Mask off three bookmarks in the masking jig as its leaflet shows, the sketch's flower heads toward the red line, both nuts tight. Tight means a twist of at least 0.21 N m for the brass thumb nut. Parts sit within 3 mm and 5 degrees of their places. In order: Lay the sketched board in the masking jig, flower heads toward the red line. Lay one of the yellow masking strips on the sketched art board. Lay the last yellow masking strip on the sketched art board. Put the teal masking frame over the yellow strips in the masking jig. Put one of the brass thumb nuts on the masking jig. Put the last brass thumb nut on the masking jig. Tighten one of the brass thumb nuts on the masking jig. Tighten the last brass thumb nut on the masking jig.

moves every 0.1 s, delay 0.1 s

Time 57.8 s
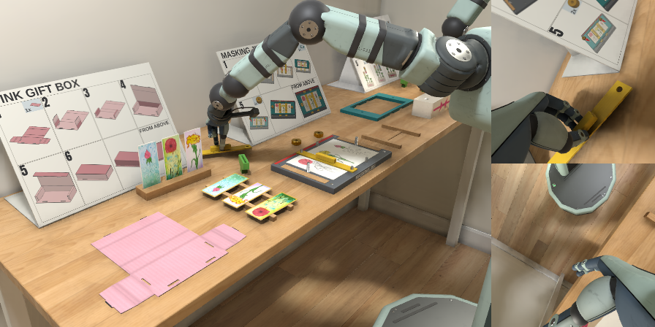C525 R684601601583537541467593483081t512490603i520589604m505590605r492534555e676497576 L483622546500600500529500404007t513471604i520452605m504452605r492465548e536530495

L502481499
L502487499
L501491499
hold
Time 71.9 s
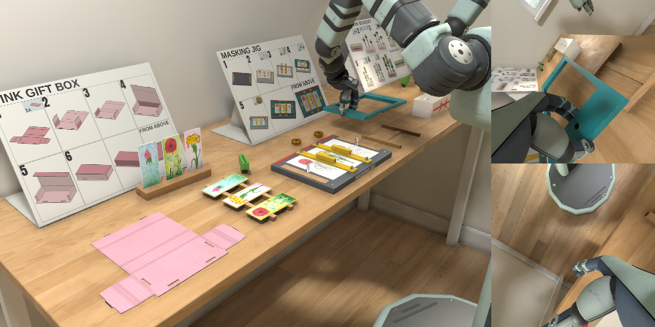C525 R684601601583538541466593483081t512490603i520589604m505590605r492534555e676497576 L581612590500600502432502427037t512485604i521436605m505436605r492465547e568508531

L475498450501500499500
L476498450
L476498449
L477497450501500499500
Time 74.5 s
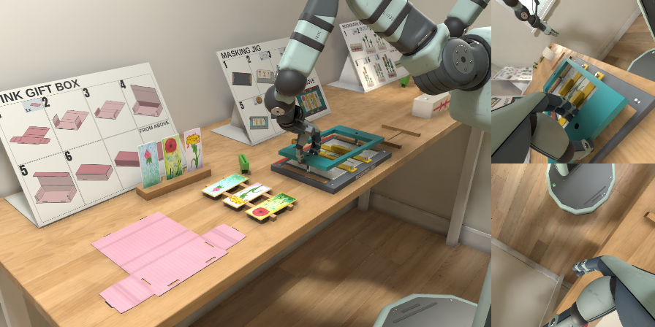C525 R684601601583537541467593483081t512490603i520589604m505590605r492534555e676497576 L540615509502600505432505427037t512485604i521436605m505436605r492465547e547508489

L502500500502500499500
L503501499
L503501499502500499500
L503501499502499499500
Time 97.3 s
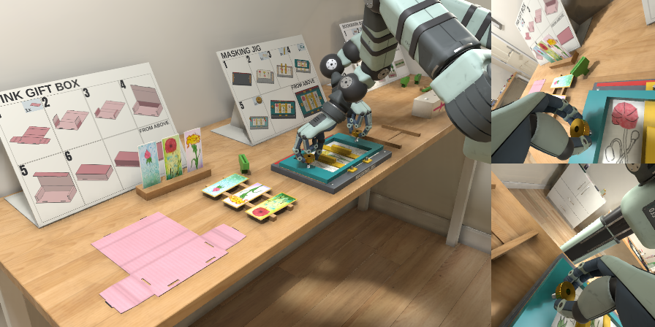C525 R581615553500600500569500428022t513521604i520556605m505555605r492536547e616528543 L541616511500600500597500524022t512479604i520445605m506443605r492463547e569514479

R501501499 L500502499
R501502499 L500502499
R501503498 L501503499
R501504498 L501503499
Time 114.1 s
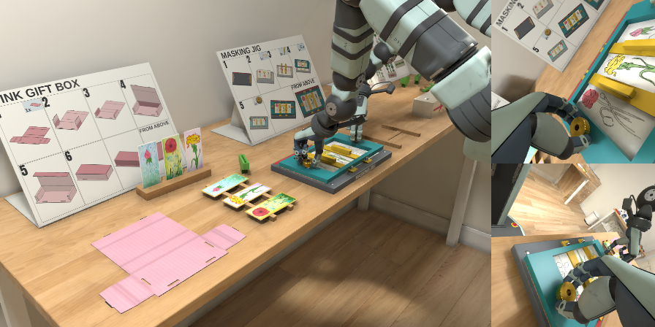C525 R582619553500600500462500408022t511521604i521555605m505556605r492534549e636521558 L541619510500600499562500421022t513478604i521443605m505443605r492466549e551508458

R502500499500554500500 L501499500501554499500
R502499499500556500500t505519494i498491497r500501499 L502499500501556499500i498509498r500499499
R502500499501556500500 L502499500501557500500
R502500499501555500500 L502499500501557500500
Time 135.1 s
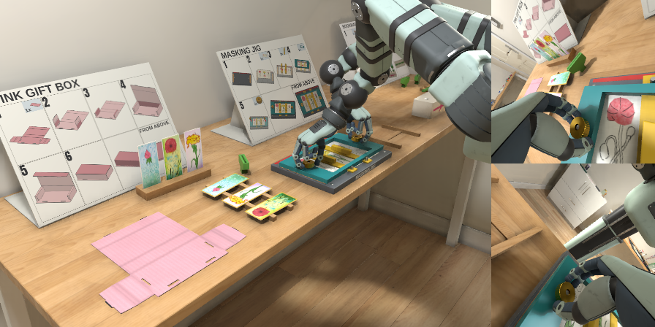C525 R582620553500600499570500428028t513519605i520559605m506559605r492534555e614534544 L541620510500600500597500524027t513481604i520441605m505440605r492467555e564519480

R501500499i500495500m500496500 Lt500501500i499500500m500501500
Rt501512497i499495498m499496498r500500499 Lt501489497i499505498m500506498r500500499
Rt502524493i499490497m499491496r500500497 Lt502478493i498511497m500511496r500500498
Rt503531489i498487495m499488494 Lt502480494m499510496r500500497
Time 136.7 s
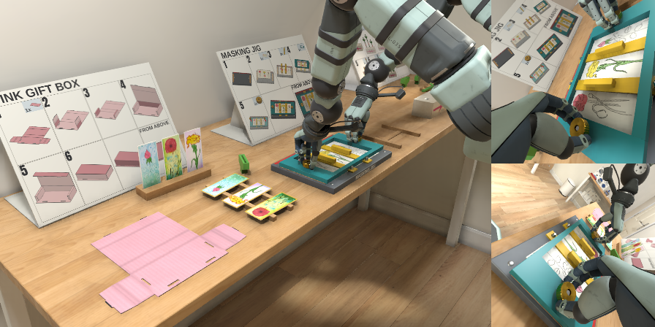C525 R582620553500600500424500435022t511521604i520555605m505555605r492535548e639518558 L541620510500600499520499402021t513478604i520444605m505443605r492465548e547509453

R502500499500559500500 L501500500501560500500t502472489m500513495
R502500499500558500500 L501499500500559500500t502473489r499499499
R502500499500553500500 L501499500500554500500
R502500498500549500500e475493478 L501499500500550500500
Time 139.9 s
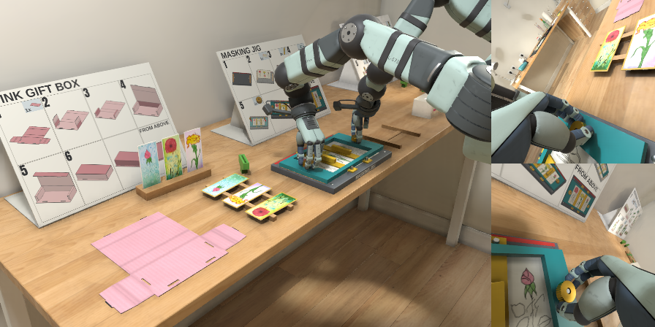C525 R581620553501600500505499600030t509519604i520563606m505560605r492536548e613516528 L540620510500600499464501593014t523472604i520448605m505443606r491464547e562537486

R502500500500465501500r500499505 Lt491494498r500500499
R502499500500479501500m500501500r500499504 Lt491493498i499504499
Rt501500500m500499500r500499504 Lt491492498m500508497
hold
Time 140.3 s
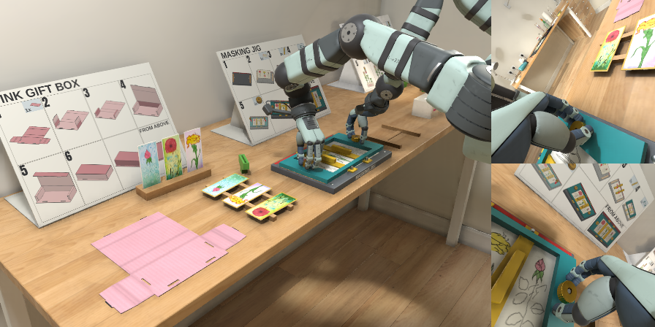C525 R581620553500600501464499593037t512515605i520564606m506565605r492534554e619511532 L540620510500600499464501593013t523472603i520448605m505443606r491464547e562537486

hold
Lt491493498
Lm500507498
R503500502 Lt491494498i500503499
R504500503
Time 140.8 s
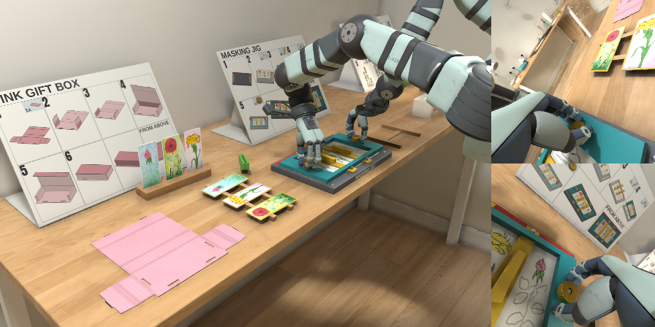C525 R581620553500600501464499593036t512515605i520564606m506564605r492534555e619511532 L540620510500600499464501593013t523472603i519448605m505444606r491464546e562537486

Lt491495498
hold
Lt491494498
Rt500501500i500498499 Lt491492498i499504499m499508497
Rt500504500i500494499m500496500 Lt492490497i499505499m499509497
Rt500505500i500494500m500493500
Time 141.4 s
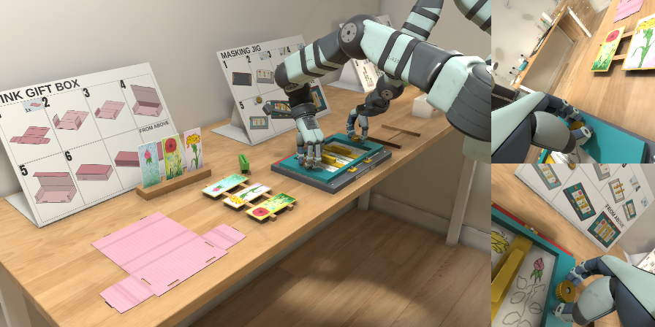C525 R582620553500600501464499593035t512516605i520562605m506564605r492534555e620511533 L540620510500600499464501593013t523472603i520448605m505444606r491464546e562537486

Rt500505500m500490500 Lt491491497m500508497
Rt500505500i500496500m500495500 Lt491492498i499504499
Rt500505500i500501500m499500500 Lt491493498
Rt501508498i500496499m499497498 Li499503499m500507498
Rt502519494i499490497m499491496r500500498 Lt491495499
Rt503527489i498484495m500485494 Lm500506498
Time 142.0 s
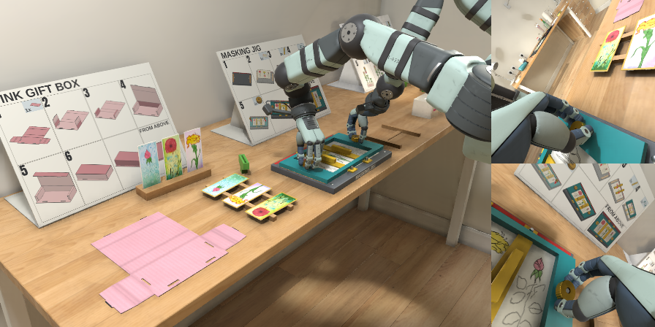C525 R582620553500600501464499593024t512522605i520558605m505557605r492534555e620511533 L540620509500600499464501593013t523471603i520448605m505444606r491464546e562537486

R502499500500505500500t503527489r500500497 Lt491496499i500503499
R501499500500513500500t504527489i498484495m500486494 Li500502499
R501499500500522500500r500500498
R502499500500530500500m499485494r500500498 Lm500506498
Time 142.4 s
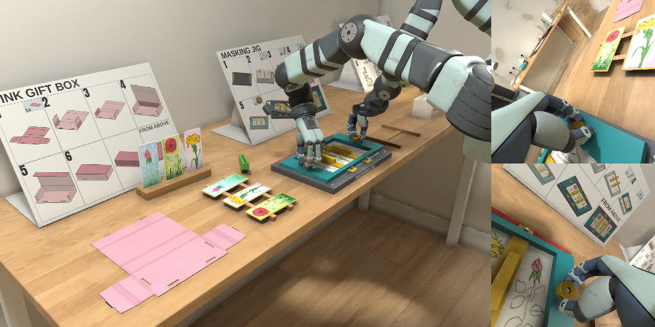C525 R582620553500600501476500597021t510523604i521556605m506556605r492534552e618512532 L540620510500600499464501593014t523472604i520448605m505443606r491464546e562537486

R502499500500534500500i497486496r500500498
R503500500500535500500t510525490i497488496m498485494r500500498 Lt491495498i499503499
R503499500500535501500t514523492i497489497r500500498 Lt491494498m500507497
R503499500499535501500t516520493m498488495r500500498 Li499504499
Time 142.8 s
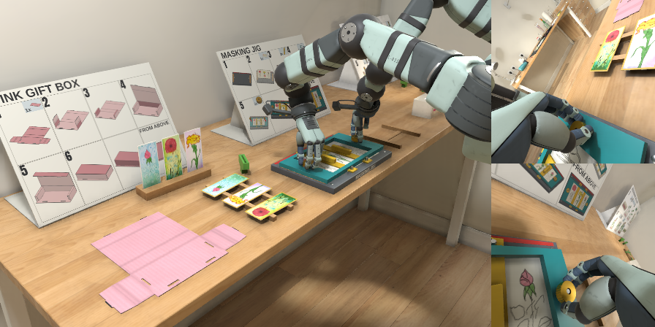C525 R582620553501600501523499597018t504525603i521556605m506555605r492534550e613516528 L540620510500600499464501593014t523472603i520448605m505443606r491464546e562537486

R500499500499531501500t516518495i497489497m499491497r500501498 Lt491491498i499505499m500508497
R499499501500526500500t516516496i497490497m499496499 Lt491489497m500509497
R499499501500516500500t516514496i497490497m500497499 Li499505498
R498499502500507501500t514512497m500498500r500501499 Lt491492497m499508497
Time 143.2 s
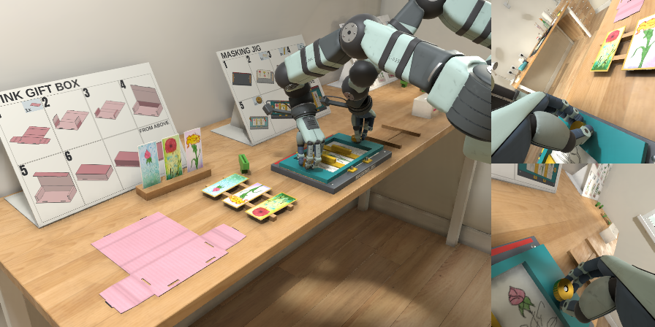C525 R583620553501600500557500582016t506526603i520556606m505551604r492535548e609523527 L540619509500600499464501593013t523471603i520448605m506444605r491464546e562537486

Rt513510497i498491497m500499499 Lt491493498i500503499m499507498
Ri498489497m500498499 Lt491494498
Rt510509498i499491497r500501500 Lt492494498
Rt505504500i500496499m500499500 L506500503501499500500t492498499i499500500m500504498r500500501
R499499503501498501500t500501500i501500500m500500501r500499500 Lt492510501i500490501m500494500r501501504
R499498503t501500500i500501500m500501500r500499500 L505499503t491521502i501482501m500485500r501502508
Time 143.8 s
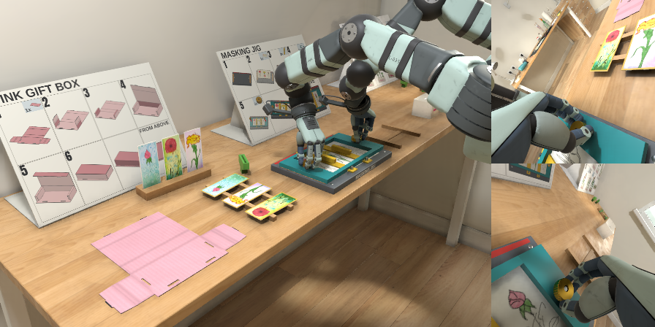C525 R583620553501600500563500578017t507525603i520557605m505552604r492536547e609524527 L540620510500600499463501593014t523472603i520448605m505443606r491464547e562537486

R499496502500500501500t501500500m500501500 L505497502t491523501i500480500m500483500
R499489502t502500500i500501500m500501500 L502490500t493517499r500501505
R499480501t502499500i500502500m500502500 L501482499t497508499
R500469500t504495500i500506500m500506500r500500501 L500471498t498502500
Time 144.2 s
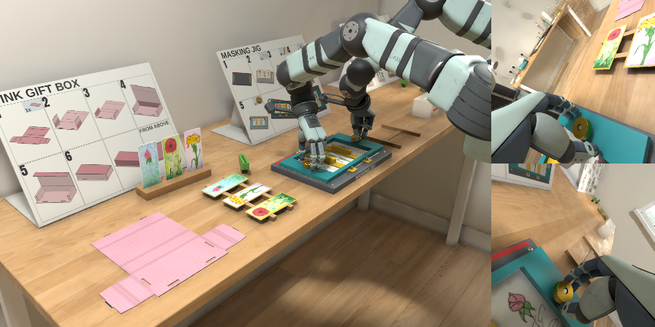C525 R582619553500600500563500578021t505522604i520558605m505554605r492535547e609523527 L541618511500600500463500593054t514494605i520428605m505427606r492466554e562536486

R501461499t505491500i500508500m500510500r500499504 L501462498
R502459500t504489501i500510500m500512501r500499506 L501460498500500500500t500499500
R502463500t503488501i500511500m500512501r500499506 L501463498
R501471500t502490501i500509500m500511501r500500504 L501472499
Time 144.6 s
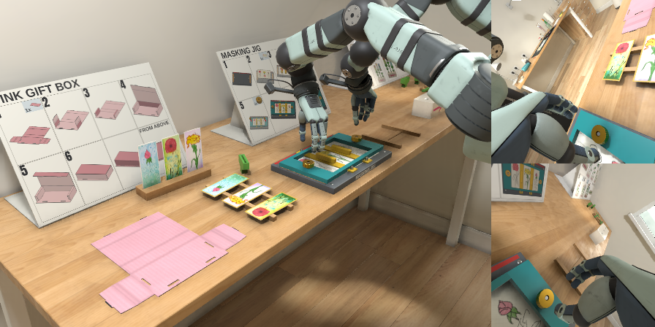C525 R582604553500600500562500578037t510515604i520566605m505563605r492534550e614513524 L541604510500600500463500593058t512496605i520426605m505425605r492466555e561526482

R501480500t502493500i500505500m500507500r500500503 L501480499
R501488500i500501500 L501489500
hold
L502499499
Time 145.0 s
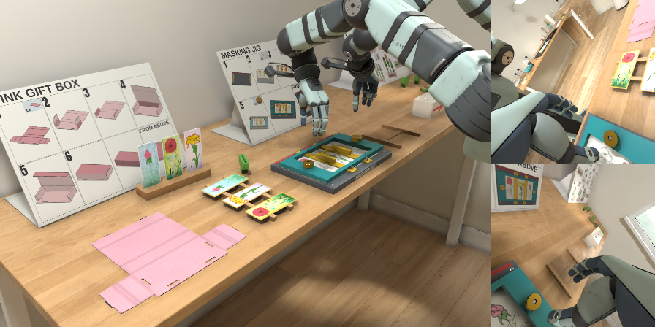C525 R582595553500600500562500578056t512505605i520575606m505574605r492534555e617508522 L541595510500600500463500593057t512495604i520426605m505425605r492466555e560521478

hold
hold
hold
hold
R500499498
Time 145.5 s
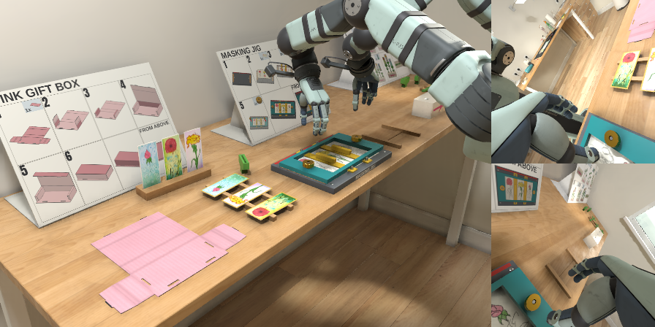C525 R582595553500600500562500578057t512505604i520574606m505574605r492534555e617508522 L541595510500600500463500593057t512495604i520426605m505425605r492466555e560521478

hold
hold
hold
hold
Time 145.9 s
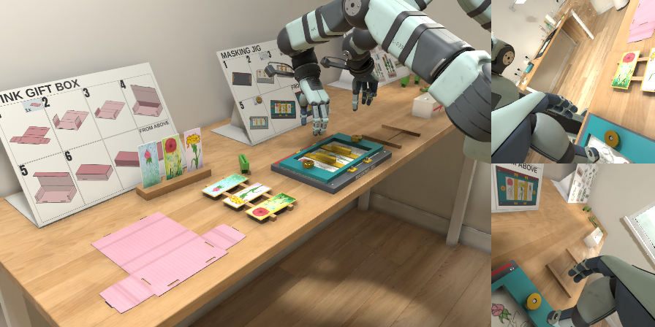C525 R582595553500600500562500578057t512505604i520574606m505574605r492534555e616508522 L541595510500600500463500593057t512495604i520426605m505425605r492466555e560521478

hold
hold
hold
hold
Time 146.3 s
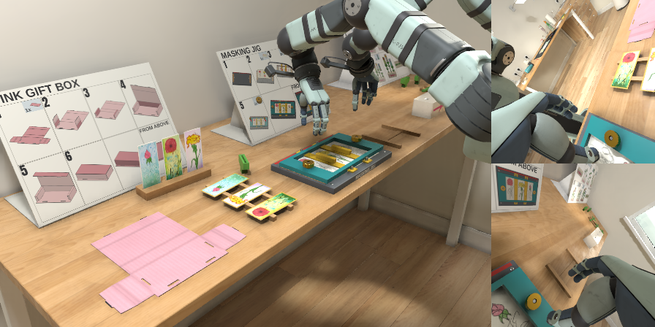C525 R582595553500600500562500578057t512505604i520574606m505574605r492534555e616508522 L541595510500600500463500593057t512495604i520426605m505425605r492466555e560521478

hold
hold
hold
hold
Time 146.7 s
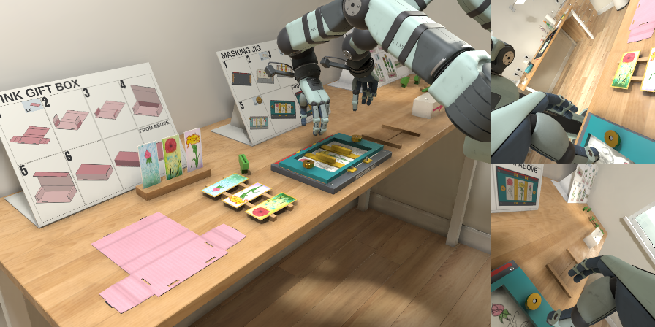C525 R582595553500600500562500578057t512505604i520574606m505574605r492534555e616508522 L541595510500600500463500593057t512495604i520426605m505425605r492466555e560521478

done
